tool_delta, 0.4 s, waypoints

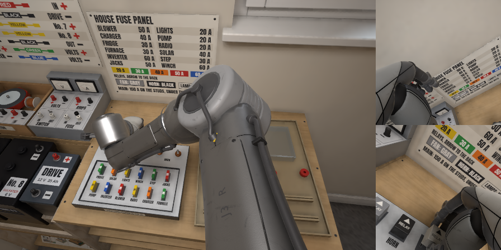R -207 630 465, 0 100 2, 14 -2 99, 23, tips 15 30 134, 25 70 135, 7 69 135, -11 47 60. L -248 92 437, 0 100 0, -2 0 -100, 104, tips 9 10 133, 25 -112 135, 7 -113 135, -11 -113 131. Base. Camera 711, -2 76 65, 100 3 0

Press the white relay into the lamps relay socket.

R499500506500500500485t499515496i499493498m499493497r500500500 L500500500 B500500500
